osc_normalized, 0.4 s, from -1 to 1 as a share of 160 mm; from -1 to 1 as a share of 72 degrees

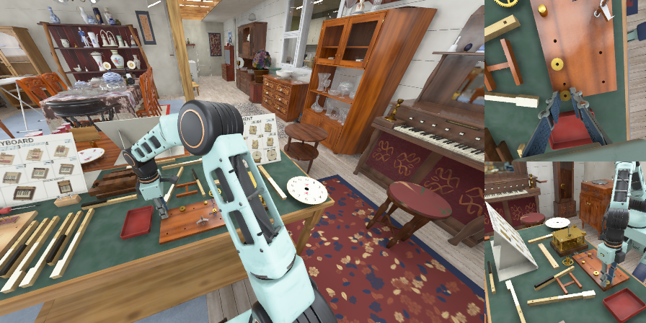R 524 248 42, 0 0 -100, -100 0 0, 25. Base. Camera 2 103 603, 76 -30 -58, -37 -93 0

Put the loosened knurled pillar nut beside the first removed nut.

[0.000, -0.001, -0.030, 0.000, 0.000, 0.000, 1.00, 0.000, 0.000, 0.000]
